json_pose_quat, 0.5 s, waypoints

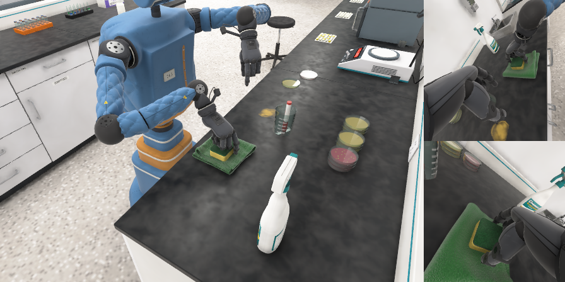R 529 -233 43, 3 0 -100, 97 -23 2, 49, tips 17 2 123, 28 91 125, 6 44 75, -13 41 67. L 485 10 196, 1 -2 -100, -69 73 -2, 39, tips 17 -8 124, 27 -84 125, 6 -44 75, -13 -40 67. Camera 897 -882 693, -42 64 -64, 85 53 -2
{"right": {"position": [0.529, -0.233, 0.043], "rotation": [0.008, 0.784, 0.621, 0.010], "gripper": 0.049, "thumb": [0.017, 0.002, 0.123], "index": [0.028, 0.091, 0.125], "middle": [0.006, 0.044, 0.075], "ring": [-0.013, 0.041, 0.067]}, "left": {"position": [0.485, 0.010, 0.196], "rotation": [0.002, -0.370, 0.929, -0.012], "gripper": 0.039, "thumb": [0.017, -0.008, 0.124], "index": [0.027, -0.084, 0.125], "middle": [0.006, -0.044, 0.075], "ring": [-0.013, -0.040, 0.067]}}

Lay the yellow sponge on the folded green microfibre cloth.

{"right": {"position": [0.526, -0.247, 0.093], "gripper": 0.068, "thumb": [0.016, -0.011, 0.122], "index": [0.029, 0.103, 0.124]}, "left": {"rotation": [0.000, -0.366, 0.931, -0.015], "thumb": [0.017, -0.009, 0.124], "index": [0.027, -0.083, 0.125]}}
